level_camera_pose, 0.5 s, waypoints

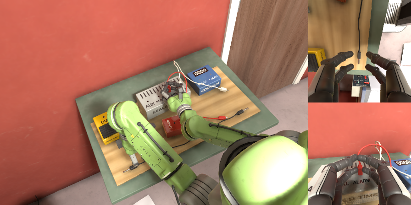R -1 837 710, -33 16 93, 94 0 33, 0, tips 18 -10 145, 18 1 141, -18 12 145, -18 -11 145. L -134 850 407, 0 100 0, 47 0 -88, 30, tips 18 23 147, 18 -23 147, -18 -22 147, -18 23 147. Base. Camera 956, -6 80 60, 100 8 0
R500709427467516593594500533000t500500500i500500500m500500500r500500500 L467713352500600500547500412030t500500500i500500500m500500500r500500500 B500500500

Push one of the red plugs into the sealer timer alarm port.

Rt500523486i500476484m500462476r500537476 Lr500499500
